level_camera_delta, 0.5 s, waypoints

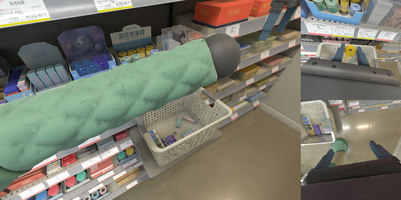R 390 157 469, 0 100 0, 82 0 58, 110. L 64 255 397, -26 62 74, 95 0 33, 37. Camera 1533, -3 69 73, 100 5 0

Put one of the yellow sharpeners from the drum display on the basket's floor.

R501500500500500500500 L582615403443484476499
